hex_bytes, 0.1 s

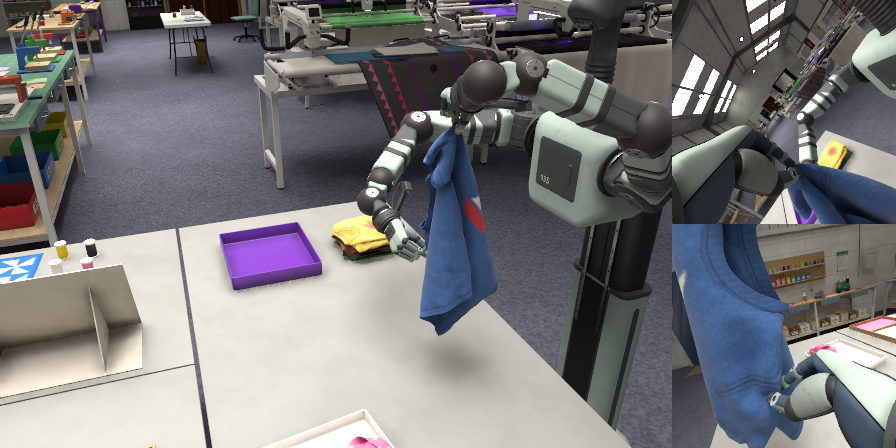R 195 635 1141, 83 48 -27, -30 -1 -95, 0, tips 13 32 103, 15 44 104, 6 38 53, -8 36 47. L 224 324 1085, -6 91 41, 11 41 -90, 0, tips 15 -32 103, 14 -46 104, 6 -37 53, -8 -36 47. Base. Camera 893, -1 44 90, 100 3 0

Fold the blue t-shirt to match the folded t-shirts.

7E57D179B7DD79E80BFFF8008008008008008008008008008008008007C981A8077FB7C87BDFFF800800800800800800800800800800800800800800800
